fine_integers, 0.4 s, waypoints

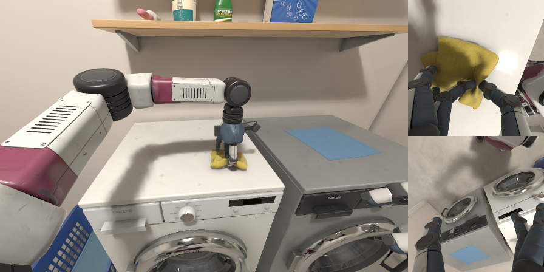R 519 -120 1050, 16 6 -99, -35 94 0, 126, tips 0 -76 145, 23 103 129, 0 74 147, -23 103 129. L 677 261 882, 0 -1 -100, -68 -73 1, 1, tips 0 12 144, 23 -78 145, 0 -7 144, -23 -78 145. Camera 289 57 1211, 68 55 -48, 63 -78 0
51924,-12024,105044,-5220,29249,494,12610,0,-7592,14497,2303,10292,12873,0,7369,14659,-2303,10268,12895,67671,26088,88202,29144,-11539,-15,117,0,1190,14359,2303,-7797,14508,0,-696,14414,-2303,-7793,14484

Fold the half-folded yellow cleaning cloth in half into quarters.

51948,-11984,105062,-5221,29248,495,12610,0,-7619,14501,2303,10220,12964,0,7378,14686,-2303,10275,12887,69140,27707,94092,29192,-11423,-30,0,0,633,14143,2303,-7778,14520,0,11,14097,-2303,-7939,14464
